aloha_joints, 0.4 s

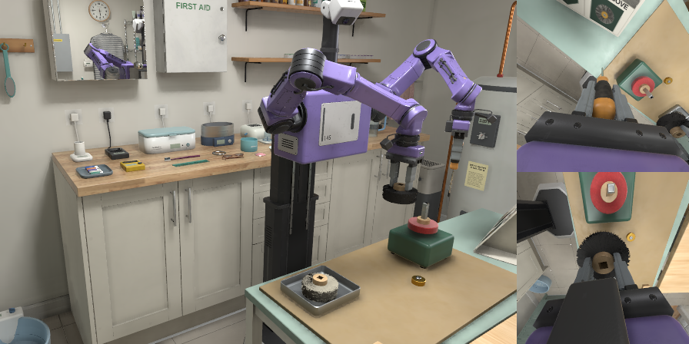R joints 128 21 57 108 -37 -78 -5, 431 -41 274, 0 0 -100, 99 12 0, 39. L joints 164 42 18 121 -28 -78 -93, 421 265 322, 0 0 -100, 48 -88 0, 30. Torso joints 808. Base. Camera 1137 -1088 657, -77 56 -29, 58 81 2
[2.871, 0.735, 0.321, 2.104, -0.482, -1.364, -1.617, 0.32, 2.236, 0.358, 1.003, 1.881, -0.638, -1.365, -0.085, 0.41, 0.808, 0.000, 0.000, 0.000]

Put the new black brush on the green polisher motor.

[2.872, 0.736, 0.321, 2.105, -0.482, -1.364, -1.617, 0.23, 2.170, 0.090, 1.052, 1.612, -0.543, -1.384, 0.054, 0.31, 0.808, 0.000, 0.000, 0.000]
